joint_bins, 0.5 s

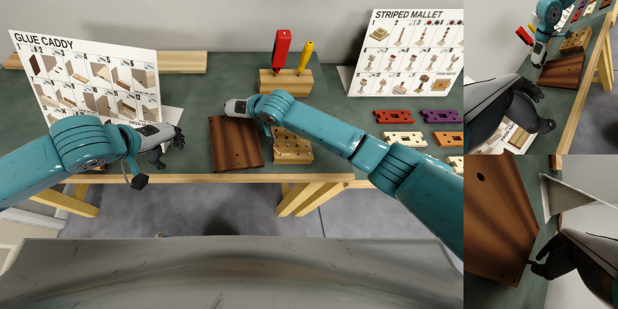R joints 49 20 -66 82 28 -38 -31, 574 -26 850, 63 -11 -77, 17 99 0, 2, tips 15 36 124, 16 61 125, 6 43 73. L joints 29 52 -48 140 31 -75 38, 361 156 929, 1 0 -100, -87 50 -1, 52, tips 15 -14 124, 21 -80 125, 4 -81 125. Torso joints 347. Base. Head 0 62. Camera 119 0 1384, 47 0 -88, 0 -100 0

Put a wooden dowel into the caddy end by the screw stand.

130 129 129 133 129 123 129 12 128 125 128 128 128 129 128 128 129 128 128 128 128 128 128 128 139 128 128 128 128 128 128 128 128 128 128 128 128 128 128 128
